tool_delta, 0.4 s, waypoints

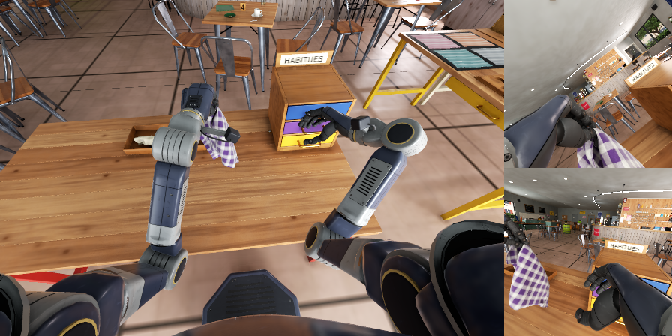R 161 396 413, -62 77 17, -12 -30 95, 43, tips 15 18 125, 21 76 125, 4 76 126, -13 76 122, -27 78 109. L -112 337 463, 5 72 69, -5 70 -72, 0, tips 14 -40 125, 22 -51 126, 2 -50 126, -13 -47 121, -28 -49 109. Base. Head -6 54. Camera 662, 0 81 58, 100 0 0

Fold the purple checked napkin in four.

R509501499501508502498t500500500i500499500m500499500r500499500 L494469451506500500500t504466483i497520491m503510495r500500500l500499500 B500500500
